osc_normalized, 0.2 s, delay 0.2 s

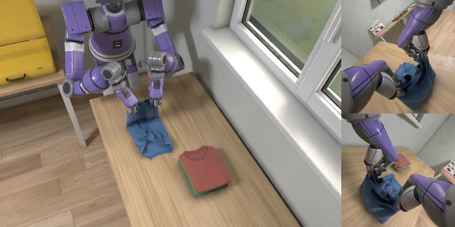R 475 -64 965, -9 0 -100, 92 38 -8, 1, tips 15 37 126, 19 52 126, 4 53 125, -12 47 122. L 472 49 964, -9 0 -100, -93 36 8, 1, tips 17 -35 126, 24 -50 126, 4 -52 125, -12 -47 122. Base. Camera 1342 -269 2013, -57 27 -77, 39 92 3

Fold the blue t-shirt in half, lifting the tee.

[0.140, 0.003, -0.001, 0.001, 0.047, 0.000, 1.00, 0.000, 0.000, 0.000, 0.000, 0.000, 0.000, 0.000, 0.000, 0.000, 0.000, 0.000, 0.000, 0.145, 0.003, -0.002, -0.010, 0.039, 0.000, 1.00, 0.000, 0.000, 0.000, 0.000, 0.000, 0.000, 0.000, 0.000, 0.000, 0.000, 0.000, 0.000, 0.000, 0.000, 0.000]
